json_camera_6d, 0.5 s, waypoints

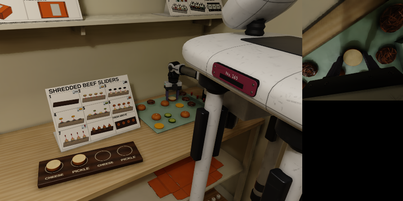R 144 -17 1535, -2 90 44, 97 -9 23, 61. Base. Camera 673, 2 -90 -43
{"arm": {"position": [0.144, -0.017, 1.535], "rotation": [-0.251, -0.431, 0.867, 0.968, -0.092, 0.234], "gripper": 0.061}, "base": [0.000, 0.000, 0.000]}

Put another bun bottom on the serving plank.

{"arm": {"position": [0.145, -0.029, 1.528], "rotation": [-0.251, -0.431, 0.867, 0.968, -0.092, 0.234], "gripper": 0.052}, "base": [0.000, 0.000, 0.000]}
